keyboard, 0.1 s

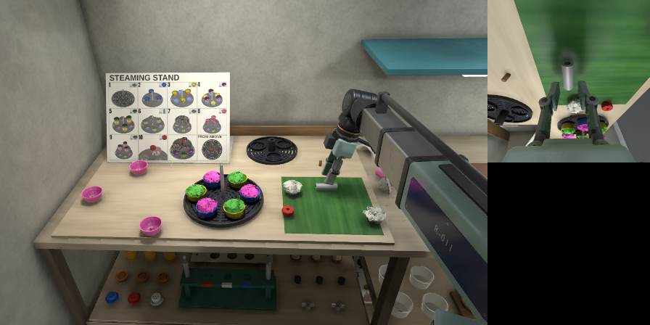R 232 593 830, -25 97 0, -2 0 -100, 33. Base. Camera 1456, -1 55 84, 100 3 0

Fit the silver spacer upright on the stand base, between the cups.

> d1 j4
